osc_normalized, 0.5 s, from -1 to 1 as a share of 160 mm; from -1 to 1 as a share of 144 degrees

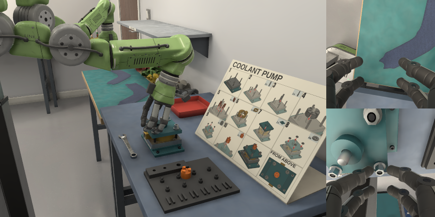R 438 -103 94, -37 -5 -93, 14 -99 0, 19, tips 18 -18 147, 18 17 146, -18 18 147, -18 -18 147. L 296 561 171, 0 0 -100, 92 39 0, 55, tips 19 35 146, 18 -36 146, -18 -35 147, -18 35 146. Base. Camera 369 -899 481, 13 92 -38, 99 -14 -1

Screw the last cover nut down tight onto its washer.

[0.002, -0.018, 0.002, 0.000, 0.000, 0.085, 0.69, 0.000, 0.000, 0.000, 0.000, 0.000, 0.000, 0.000, 0.000, 0.000, 0.000, 0.000, 0.000, -0.003, 0.002, 0.000, 0.000, 0.000, 0.000, 0.13, 0.000, 0.000, 0.000, 0.000, 0.000, 0.000, 0.000, 0.000, 0.000, 0.000, 0.000, 0.000, 0.000, 0.000, 0.000]
